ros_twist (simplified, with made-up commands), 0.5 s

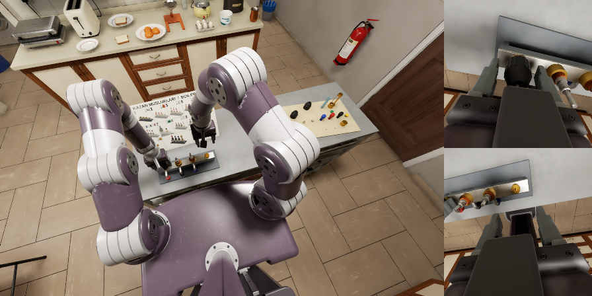R 387 -46 1057, 0 0 -100, 1 -100 0, 60. L 385 190 927, 0 0 -100, 8 -100 0, 63. Base. Camera 5 -17 1714, 45 -13 -89, -27 -96 0

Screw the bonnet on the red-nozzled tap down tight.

right_twist: {linear: {x: 0.000, y: 0.000, z: 0.000}, angular: {x: 0.00, y: 0.00, z: 0.00}}
right_gripper: {position: 0.060}
left_twist: {linear: {x: 0.000, y: 0.000, z: -0.001}, angular: {x: 0.00, y: 0.00, z: 0.86}}
left_gripper: {position: 0.063}
cmd_vel: {linear: {x: 0.000, y: 0.000}, angular: {z: 0.000}}
